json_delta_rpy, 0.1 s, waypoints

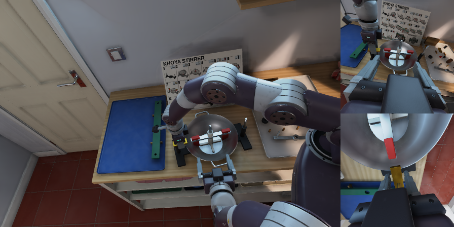R 551 -239 110, 0 0 -100, -44 90 0, 38. L 381 -131 228, 29 -87 -40, -95 -32 0, 94. Base. Camera 338 150 937, 29 -52 -80, -95 -27 -18

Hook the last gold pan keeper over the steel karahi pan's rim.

{"right": {"position": {"x": 0.0, "y": 0.0, "z": 8.0}, "rotation": {"roll": 0.3, "pitch": 0.0, "yaw": 0.0}}, "left": {"position": {"x": 0.7, "y": 0.1, "z": -0.3}}, "base": {"forward": 0.1, "left": -0.1, "turn_left": 0.0}}
